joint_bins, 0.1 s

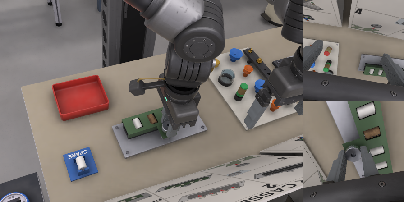R joints 79 12 -112 78 -64 -6 70, 532 -121 57, 0 0 -100, -100 4 0, 27. L joints 47 -15 -17 64 7 -112 16, 631 45 178, 0 0 -100, 0 -100 0, 110. Torso joints 891. Camera 856 -351 635, -54 29 -79, 33 94 12

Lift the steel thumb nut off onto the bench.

132 126 120 130 135 132 91 1 128 128 128 128 128 128 128 255 128
